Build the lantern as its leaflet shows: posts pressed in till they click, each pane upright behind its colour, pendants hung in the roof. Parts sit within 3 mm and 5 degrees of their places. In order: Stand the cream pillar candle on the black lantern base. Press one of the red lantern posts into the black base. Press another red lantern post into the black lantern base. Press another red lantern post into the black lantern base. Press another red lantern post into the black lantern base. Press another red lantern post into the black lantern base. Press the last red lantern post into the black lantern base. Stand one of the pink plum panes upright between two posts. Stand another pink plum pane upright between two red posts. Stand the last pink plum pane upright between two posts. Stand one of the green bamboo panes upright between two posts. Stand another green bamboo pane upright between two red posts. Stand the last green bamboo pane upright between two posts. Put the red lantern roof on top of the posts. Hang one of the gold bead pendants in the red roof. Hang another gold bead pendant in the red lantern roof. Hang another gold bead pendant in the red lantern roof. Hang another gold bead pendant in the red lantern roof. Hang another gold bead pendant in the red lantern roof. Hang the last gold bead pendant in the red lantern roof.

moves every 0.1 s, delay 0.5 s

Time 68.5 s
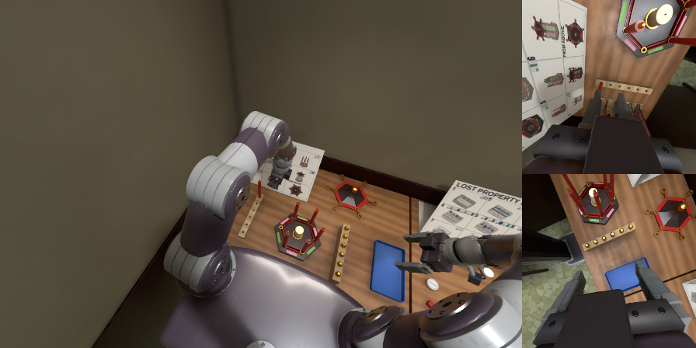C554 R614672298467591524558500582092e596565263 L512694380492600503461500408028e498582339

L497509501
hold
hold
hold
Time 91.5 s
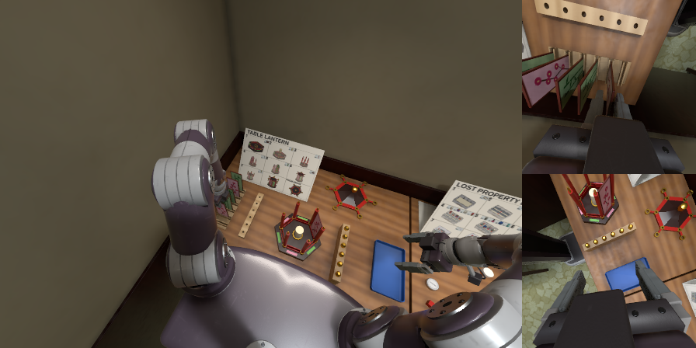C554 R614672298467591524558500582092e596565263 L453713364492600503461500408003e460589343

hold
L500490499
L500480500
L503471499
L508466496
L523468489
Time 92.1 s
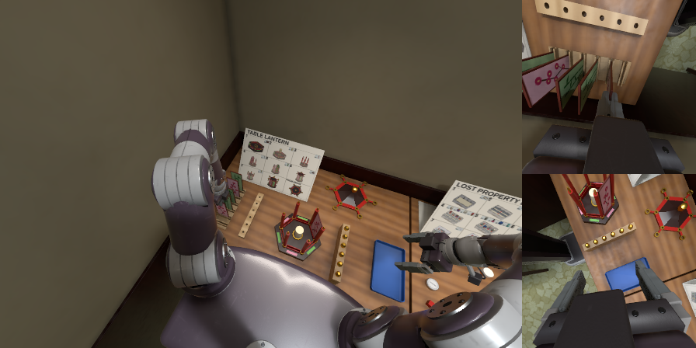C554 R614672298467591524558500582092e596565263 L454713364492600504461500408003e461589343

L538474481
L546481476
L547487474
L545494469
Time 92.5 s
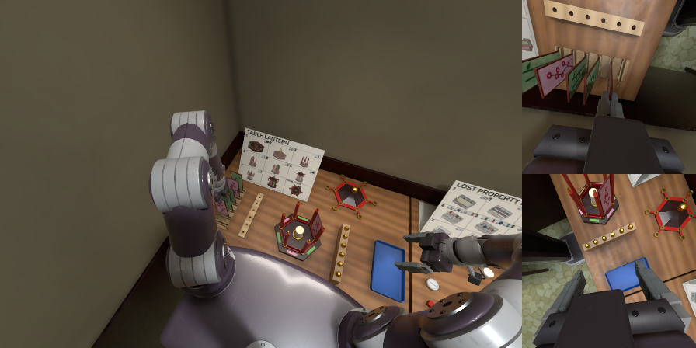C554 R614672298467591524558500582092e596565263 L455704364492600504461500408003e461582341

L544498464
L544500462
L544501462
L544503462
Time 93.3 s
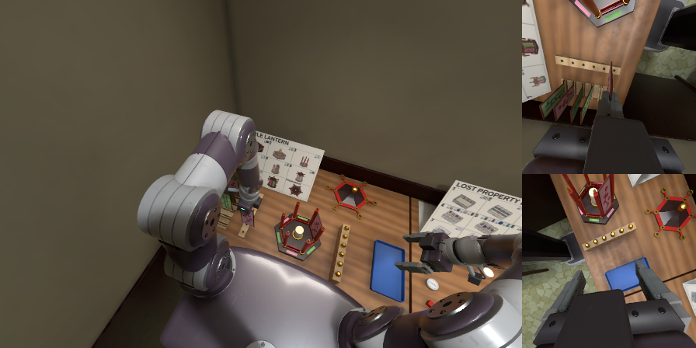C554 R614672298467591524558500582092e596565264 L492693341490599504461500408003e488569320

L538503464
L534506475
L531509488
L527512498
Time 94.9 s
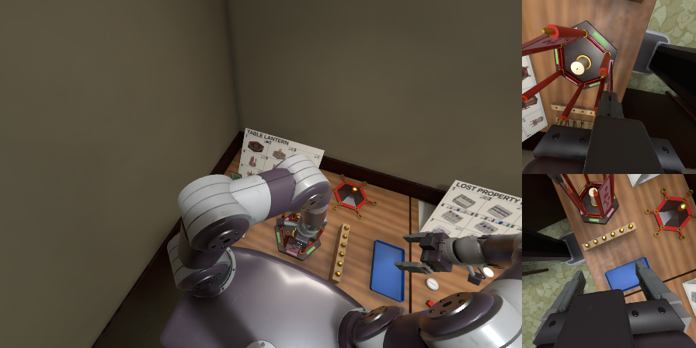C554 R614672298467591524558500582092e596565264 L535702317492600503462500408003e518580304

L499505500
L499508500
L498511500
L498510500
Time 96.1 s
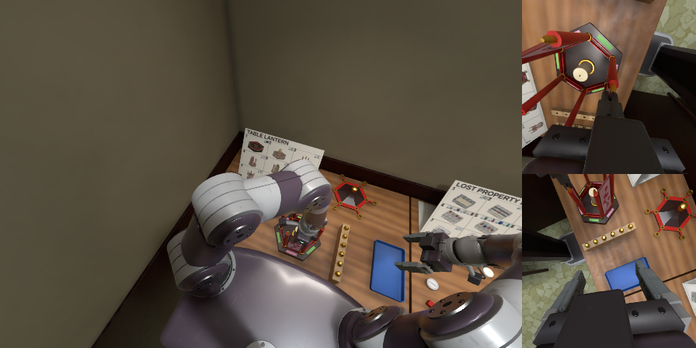C554 R614672298467591524558499582092e595565264 L538709321492600503462500408004e520587307

hold
L499499499
hold
hold
hold
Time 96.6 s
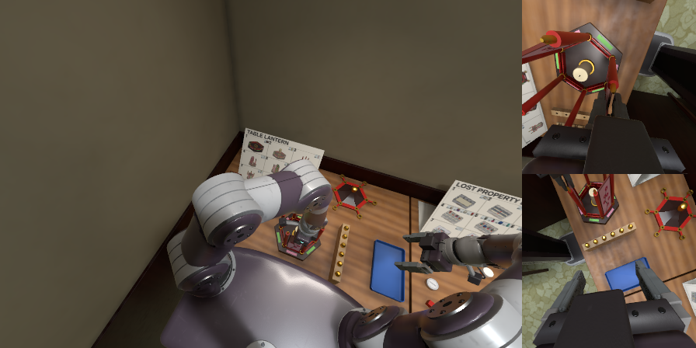C554 R614672298467591524558500582092e595565264 L538710321492600503462500408009e520587307

L499498500
L499496499
L499496499
L499496499
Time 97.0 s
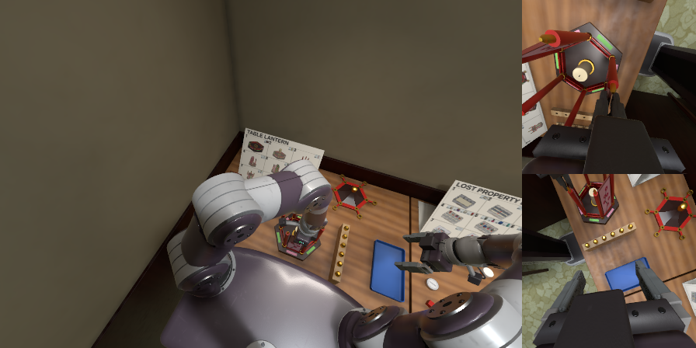C554 R614672298467591524558500582092e595565264 L538709320492600503462500408009e521587307

hold
L499497500
L499497500
L498495500
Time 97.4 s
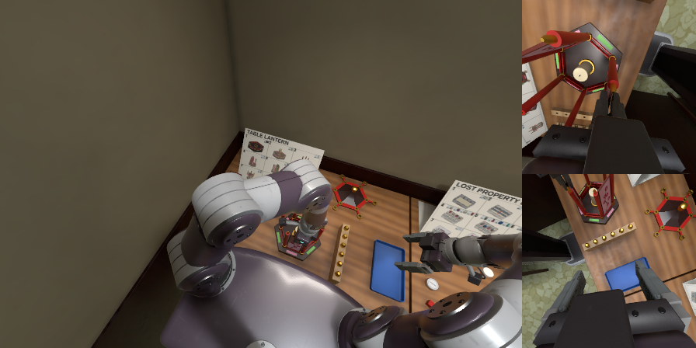C554 R614672298467591524558500582092e595565264 L538709320492600503462500408009e520586307

L498491500
L498485500
L497477500
L494471503500500500504
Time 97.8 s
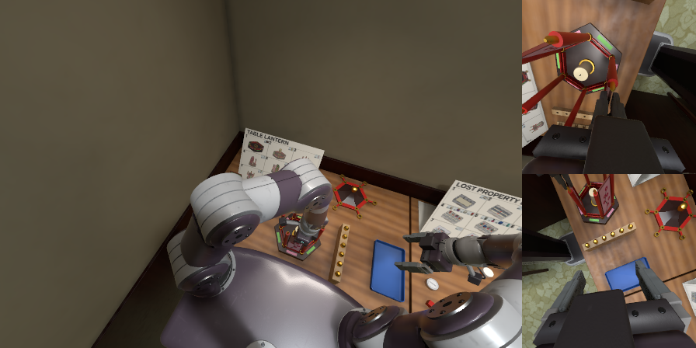C554 R614672298467591524558500582092e595565264 L538708321492600503462500408009e520585307

L483472516
L470479529
L462489537
L460497539
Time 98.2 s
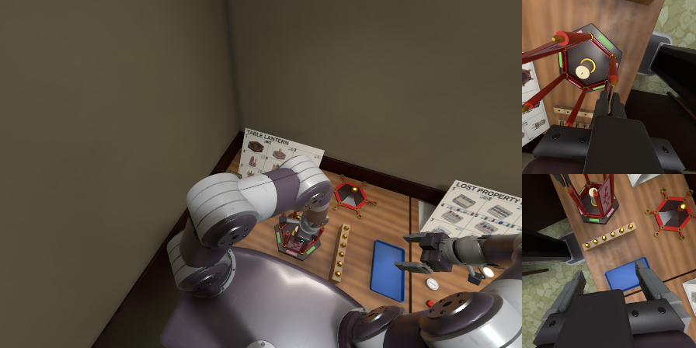C554 R614672298467591524558500582092e595565264 L538703321492600503462500408009e518580306

L461502538
L462503538501501501506
L462501538
L460499539501500501504
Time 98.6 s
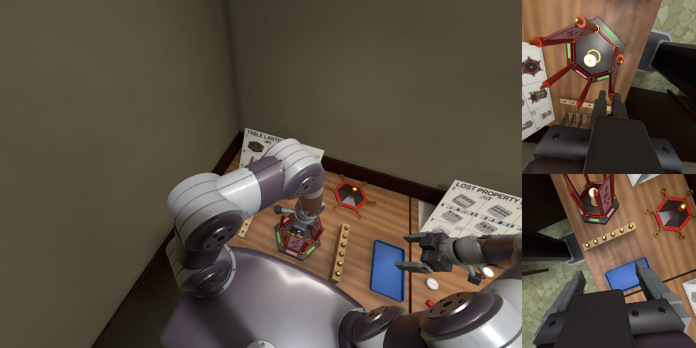C554 R614672298467591524558500582092e595565264 L531693327493600503462500408013e512573310

L459500540
L458501542501500501506
L457500542
L457499541
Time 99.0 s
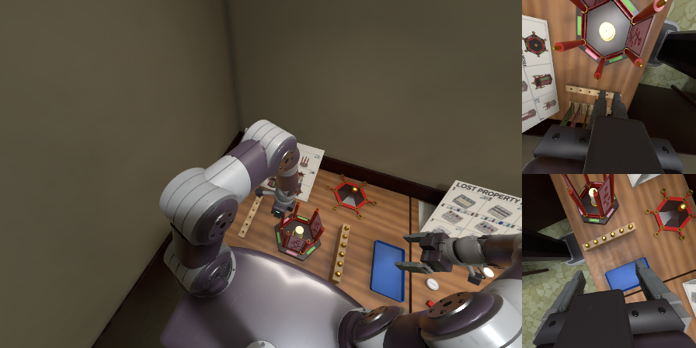C554 R614672298467591524558500582092e596565263 L514694345493600503461500408013e500572323

L458499540
L459500540501500501503
L458500540
L458501539
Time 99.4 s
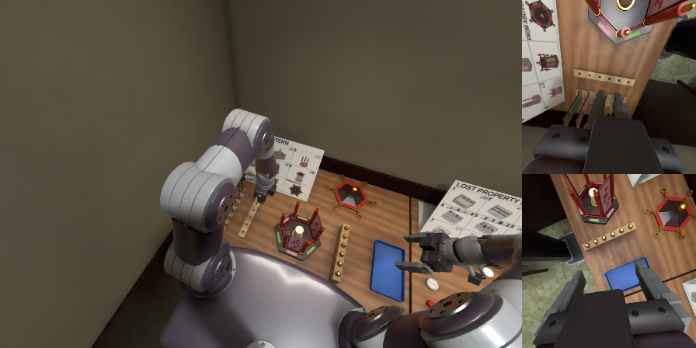C554 R614672298467591524558499582092e596565263 L497694363492600503461500408019e488574334

L462508534
L469516527
L482519516
L493516506501500500505
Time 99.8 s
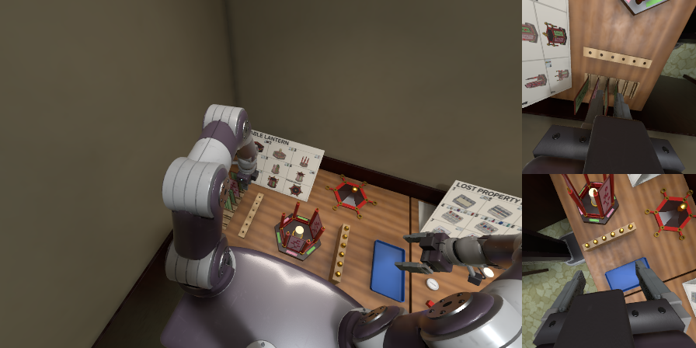C554 R614672298467591524558499582092e596565263 L480694379492600503461500408022e477578342

L498509501
L499503499501500500497
hold
hold
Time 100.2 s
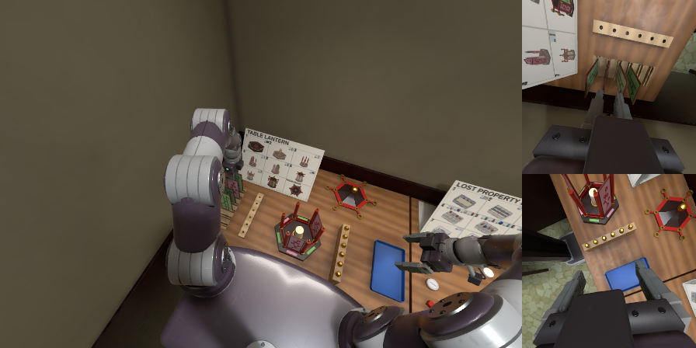C554 R614672298467591524558499582092e596565263 L466698392492600503461499408022e470587348

hold
hold
L500499499
hold
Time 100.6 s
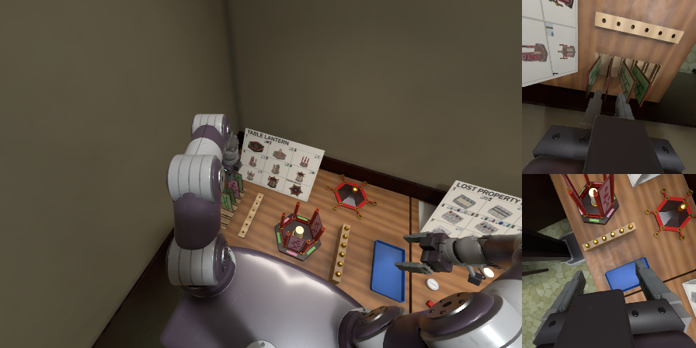C554 R614672298467591524558499582092e596565263 L465702393492600503461500408024e469590349

L501499498
hold
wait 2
L499506499
L498513499
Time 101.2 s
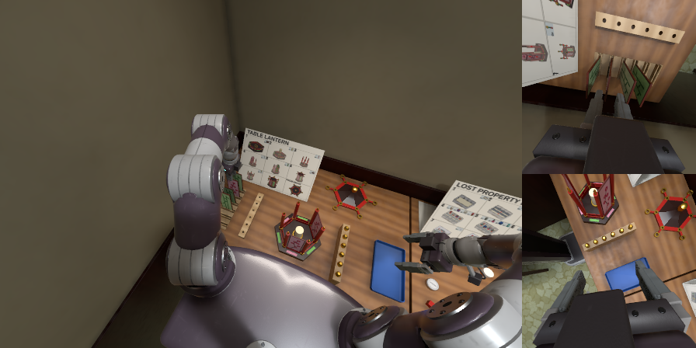C554 R614672298467591524558500582092e596565263 L465702393492600504461500408024e469590349

L497519499
L497521499
L498519499
L499513498
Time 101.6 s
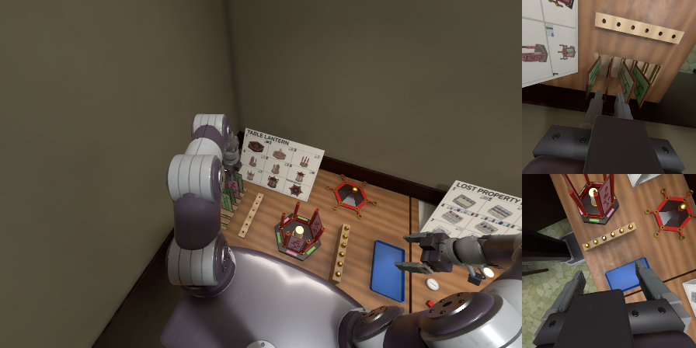C554 R614672298467591524558500582092e596565263 L466702393492600504461500408024e469590349

L500506498
hold
L500499499
L500499499500500500476
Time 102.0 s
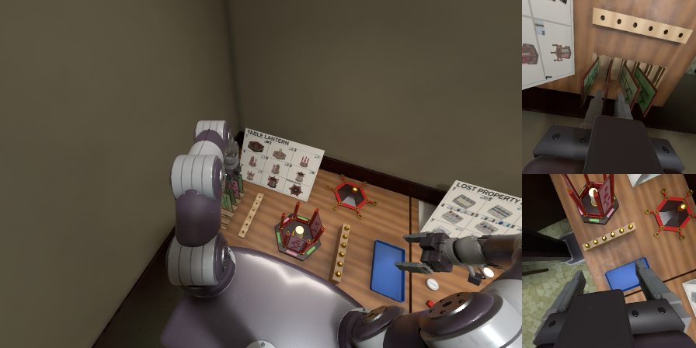C554 R614672298467591524558499582092e596565263 L465712393492600503461500408024e469598351

hold
hold
hold
hold
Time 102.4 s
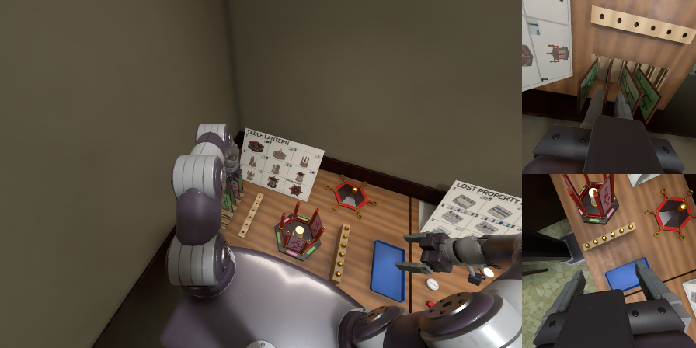C554 R614672298467591524558499582092e596565263 L465714393492600503461500408024e469599351

hold
L499490499
L500481499
L503473498
L509470495
L523469488
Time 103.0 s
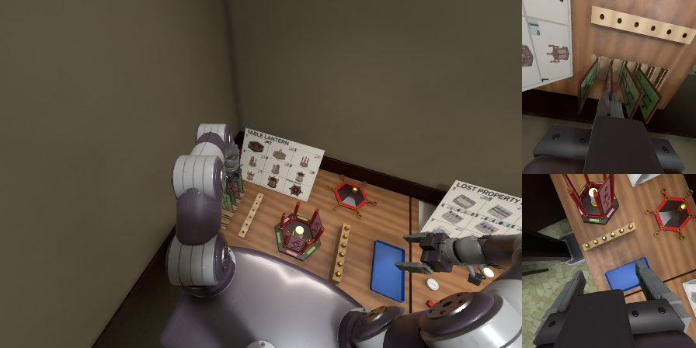C554 R614672298467591524558500582092e596565263 L465714393492600503461500408003e469599351

L537470482
L543477479
L542485480499497500500
L535492482499490500500
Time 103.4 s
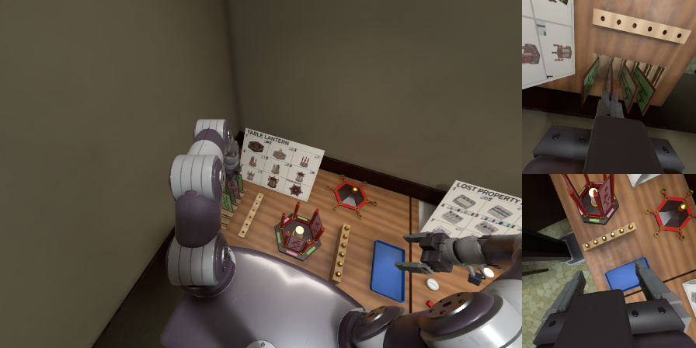C554 R614672298467591524558500582092e596565263 L466705392492600504461500408003e470590349

L528496486500485499500
L524499487500482499500
L523501486500481499500
L523501486500481500500
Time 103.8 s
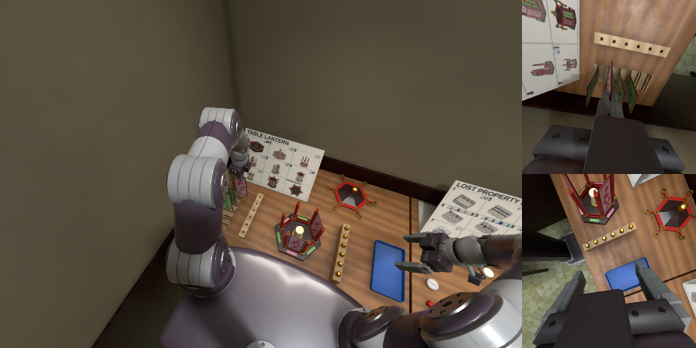C554 R614672298467591524558500582092e596565263 L481695386492600504462500408003e480580343

L523501485500481500500
L524501485500482499500
L525501485500482499500
L524500485499482500500
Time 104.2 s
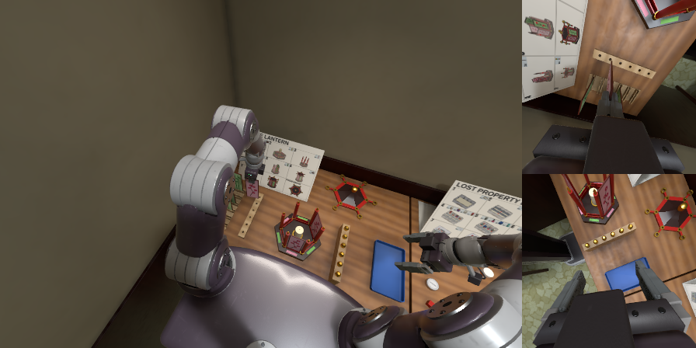C554 R614672298467591524558500582092e596565263 L493693380491600502483500401003e487579340

L524500484499481500500
L524500485500481499500
L524501485500482499500
L522502485500482499500
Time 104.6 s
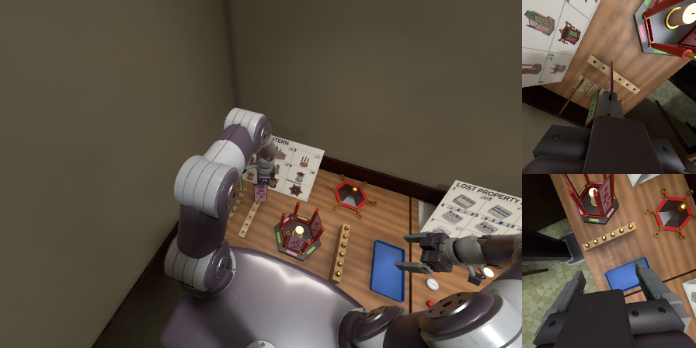C554 R614672298467591524558500582092e596565263 L502694374491600500508501400003e492579338

L520503485500482499500
L517504487500486499500
L516506488500490500500
L516509487
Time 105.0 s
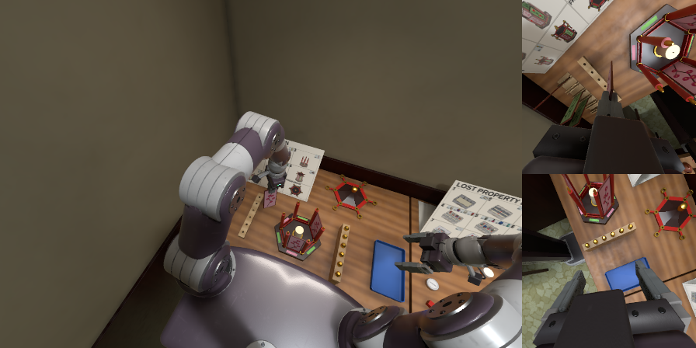C554 R614672298467591524558500582092e596565263 L514695367491600497538501408003e500580334

L516511485
L514511487
L511509490500500499500
L505505494
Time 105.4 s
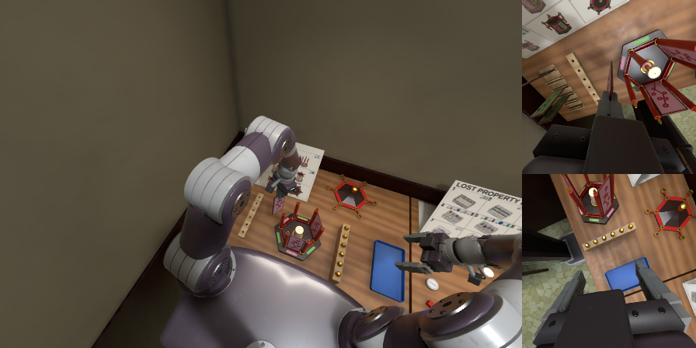C554 R614672298467591524558500582092e595565263 L522696362492600495557501418003e504581333

hold
hold
hold
L499499500
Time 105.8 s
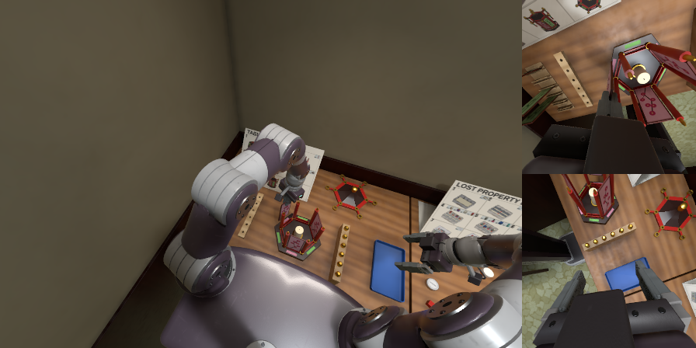C554 R614672298467591524558500582092e595565263 L529701356492600495561501420003e510586330

hold
L501499498500500500509
L504499494
L506500491
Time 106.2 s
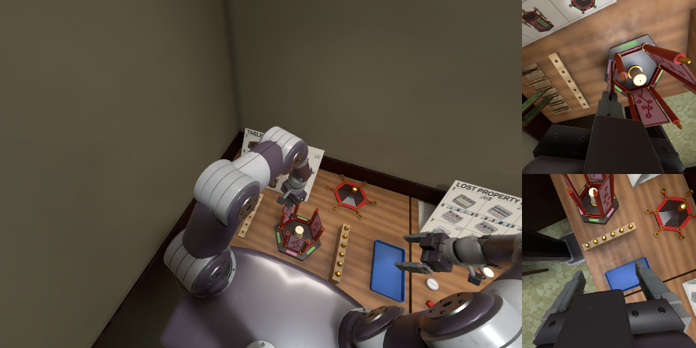C554 R614672298467591524558500582092e595565263 L531702355493600495561500420003e511586330

L506502491
L503504494
L501505498
L499507500
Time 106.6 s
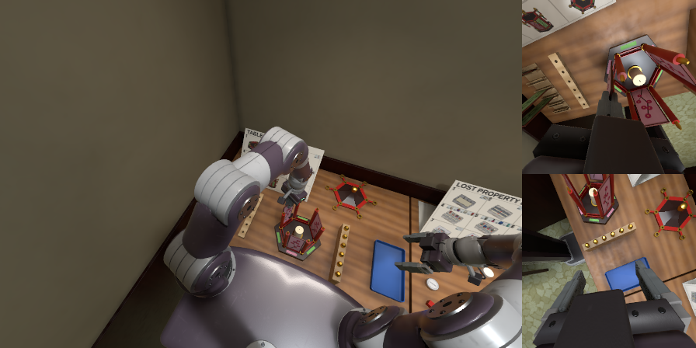C554 R614672298467591524558500582092e596565263 L532702355493600495561500421003e511586329

L498510500
L498510500
L498508500
L498505500
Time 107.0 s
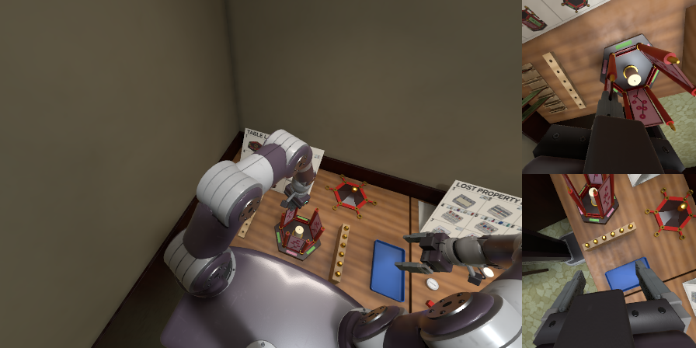C554 R614672298467591524558500582092e595565264 L534704352493600495561500421004e513587328

hold
hold
hold
hold
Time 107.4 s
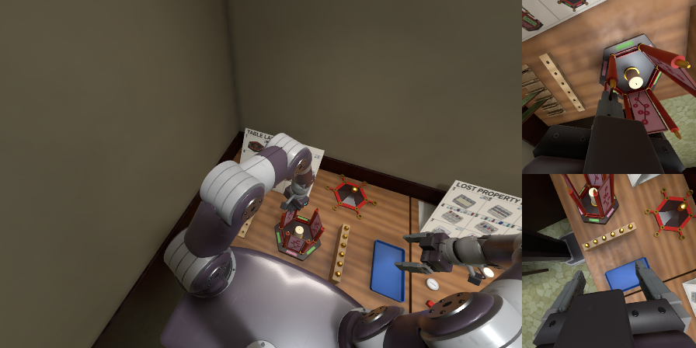C554 R614672298467591524558500582092e595565263 L533708352493600495561500420004e514590329

hold
L498499500
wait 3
L498499499500500500514
L498499499500500500506
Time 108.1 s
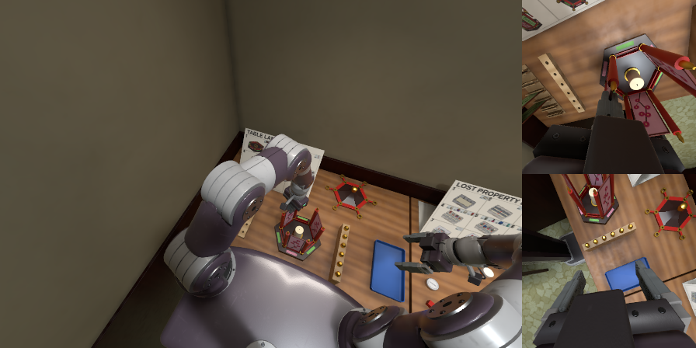C554 R614672298467591524558500582092e595565263 L533709353493600495561500420004e514591330

hold
hold
hold
hold
hold
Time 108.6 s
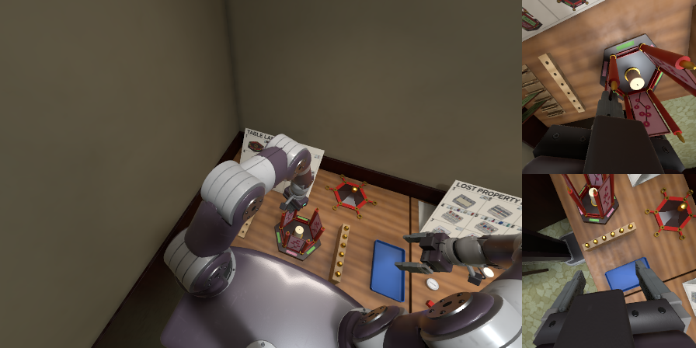C554 R614672298467591524558500582092e595565263 L533709353493600495561500420008e514591330

L499499500
L499498500
L499497500
hold
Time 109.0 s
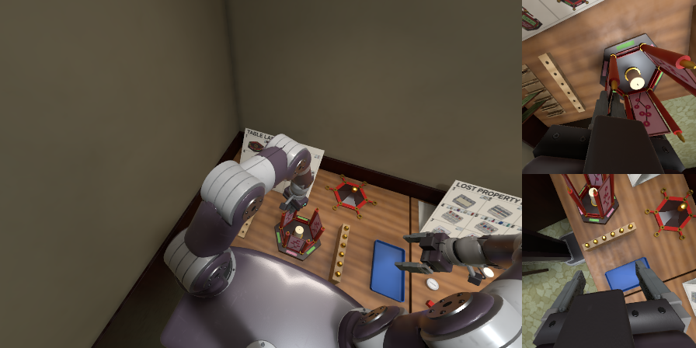C554 R614672298467591524558500582092e595565263 L533709353493600495561500421009e514591330

L498497499
L498497499
L499496499
L500495499
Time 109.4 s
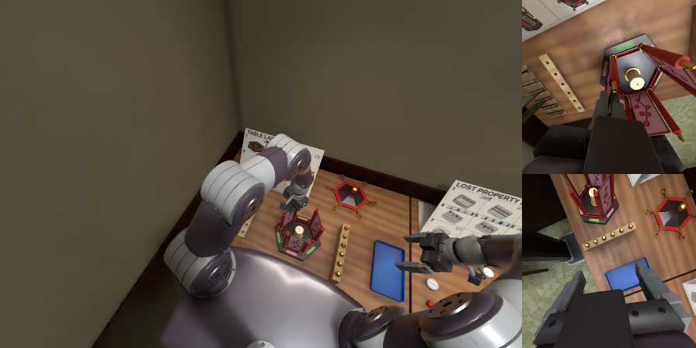C554 R614672298467591524558500582092e595565263 L533708353493600495561500420009e514591330

L499492499
L499488499
L499481499500501500500
L498475500500503500500
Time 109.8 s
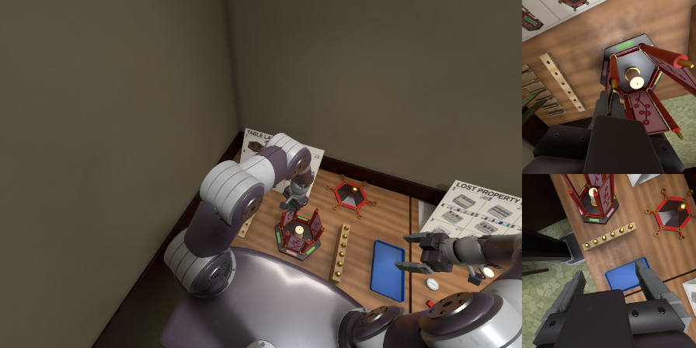C554 R614672298467591524558500582092e595565263 L533707353493600495561500420009e513590329

L488474503500509500500
L476476507500515500503
L463487512499517500500
L453498516499518500500
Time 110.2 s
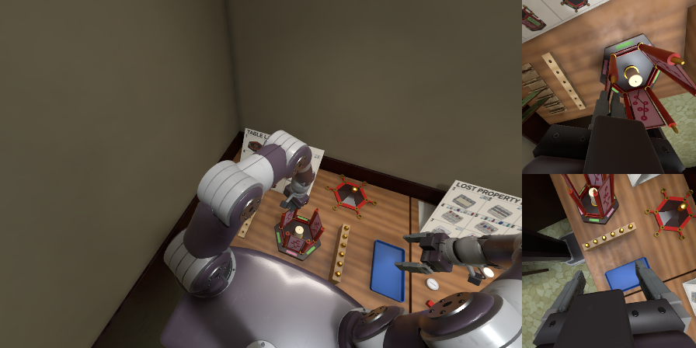C554 R614672298467591524558500582092e595565263 L533704353493600495561500420009e513588329

L447504515500519501500
L447503512501519501504
L447501511500519501500
L447498513500519501500
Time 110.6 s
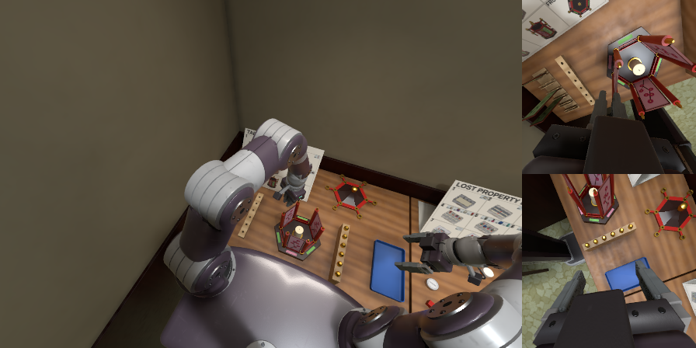C554 R614672298467591524558500582092e595565264 L524693356492600496545500410012e506577329

L447498512501518501500
L447499512501518501504
L448500513500518501500e467500507
L449500514500519501500e467501507
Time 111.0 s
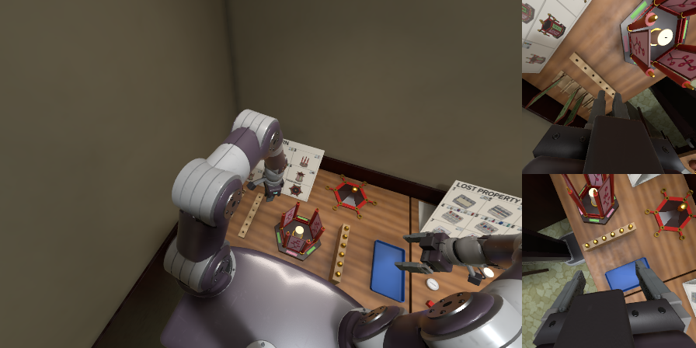C554 R614672298467591524558500582092e596565263 L503694362492600498518500402016e494575333

L450500514500519501500e468502507
L452502513501518501504e469504506
L459508511501515501500
L468514509500511501500
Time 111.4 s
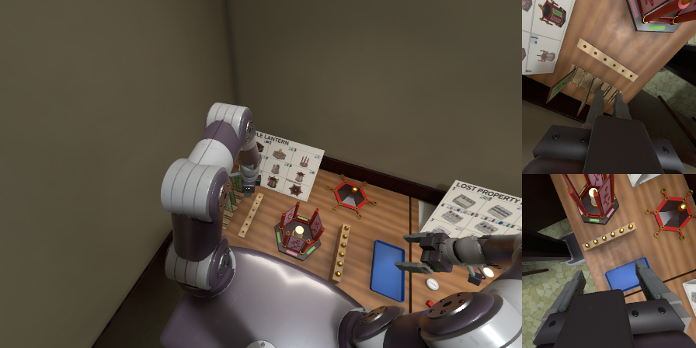C554 R614672298467591524558500582092e596565263 L484694367492600500495500400020e484574337

L481516505500506501500
L491515503
L497509500
L499502500501500500500
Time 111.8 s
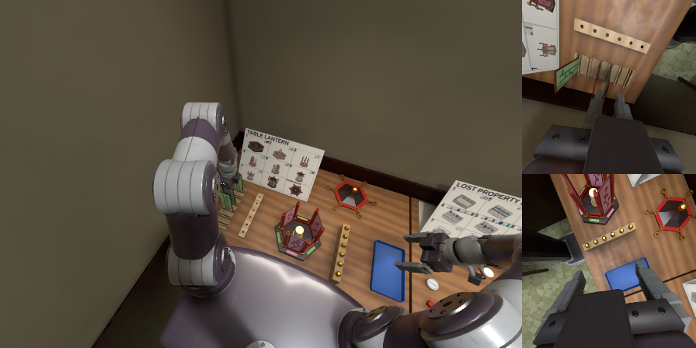C554 R614672298467591524558500582092e596565263 L464695372492600503468500405024e470575340

L500499499
hold
hold
hold
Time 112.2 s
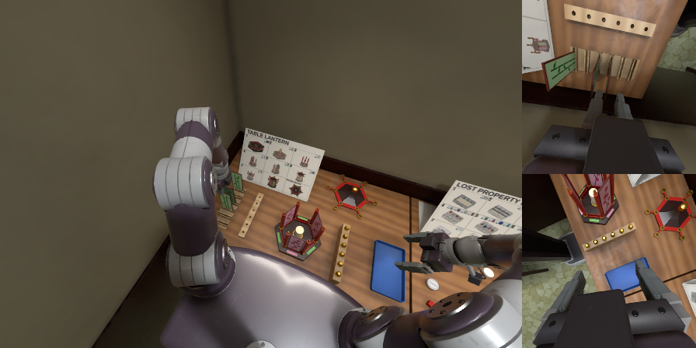C554 R614672298467591524558500582092e596565263 L457702374492600503461499408024e464581343

L500500499
L501500499
hold
hold
hold
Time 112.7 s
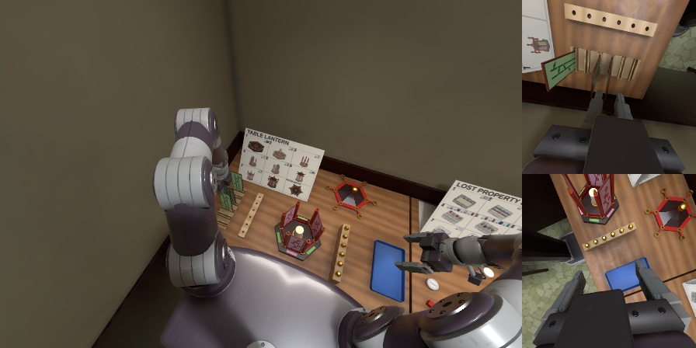C554 R614672298467591524558500582092e596565263 L457702375492600503461500408024e464581343

L499506498
L500514497
L500520497
L500522499
L499519499
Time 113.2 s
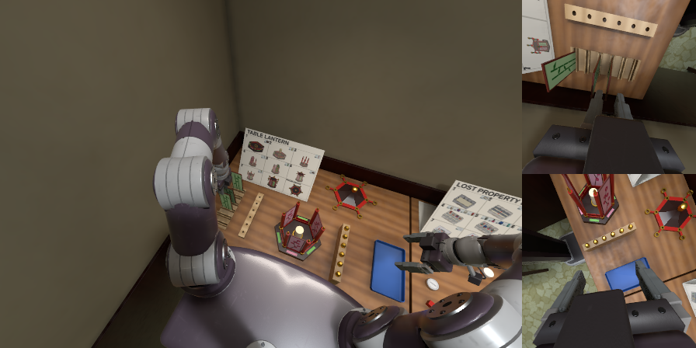C554 R614672298467591524558500582092e596565263 L457702374492600503461500408024e464581343

L499512499
L499505499
hold
hold
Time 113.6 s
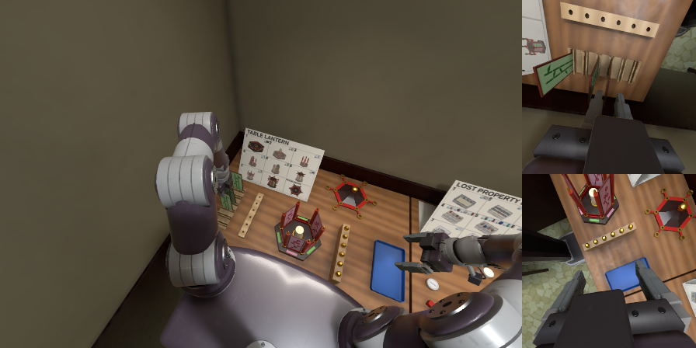C554 R614672298467591524558499582092e596565263 L457707374492600503461500408024e464586345

L500499499500500500476
hold
hold
hold
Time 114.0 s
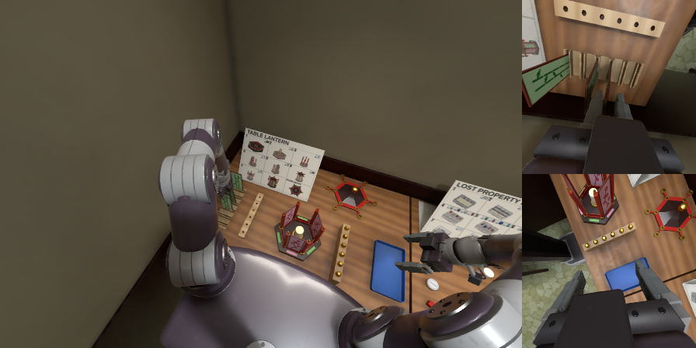C554 R614672298467591524558499582092e596565263 L457713374492600503461500408024e463591346

hold
hold
L500490499
L500481499
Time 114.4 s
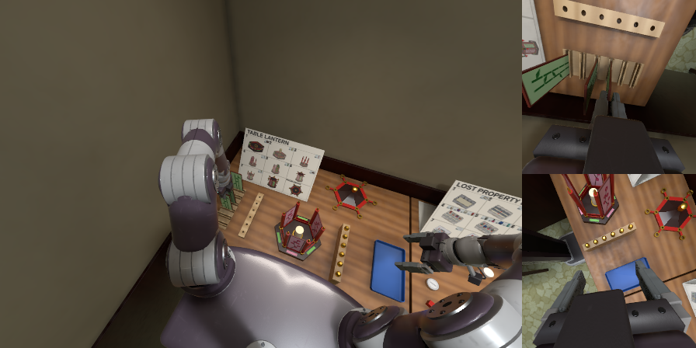C554 R614672298467591524558500582092e596565263 L457713374492600503461500408003e463591346

L502472498
L507468495500500500500
L521469490
L535473484
L543479477499499500500
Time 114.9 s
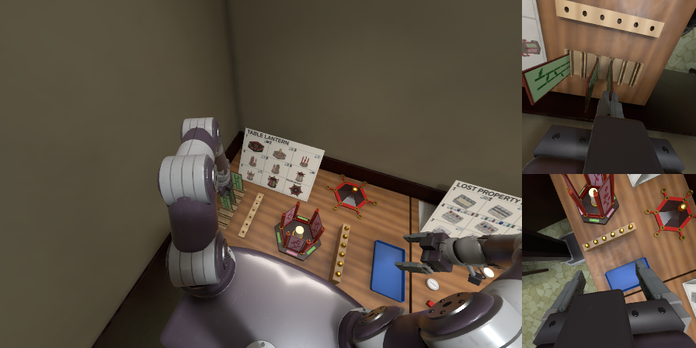C554 R614672298467591524558500582092e596565263 L457710374492600503461500408003e464588345

L545484471499497500500
L542489465500491499500
L538493461500487499500
L537497458499485499500
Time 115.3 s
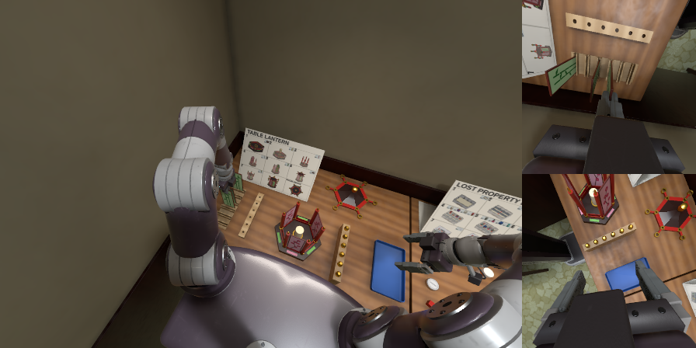C554 R614672298467591524558500582092e596565263 L466697370491600504461500408003e470576340

L538499456499485499500
L538501455499484499500
L537501455499484499500
L536502454499485499500
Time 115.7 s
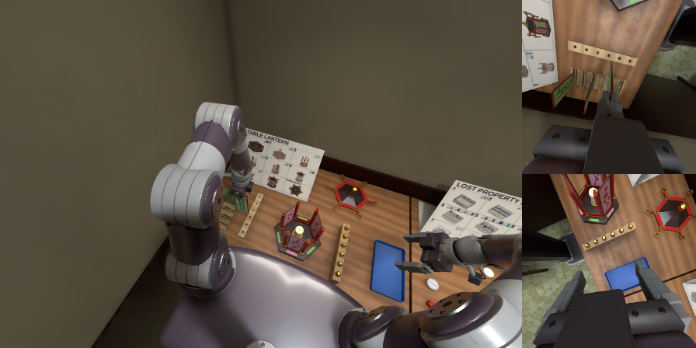C554 R614672298467591524558500582092e596565263 L481692359491599504469501405003e479571333

L535502453499485498500
L535501453499484498500
Re500499500 L536500454499484499500e522501472
L538500456498485499500e523503474
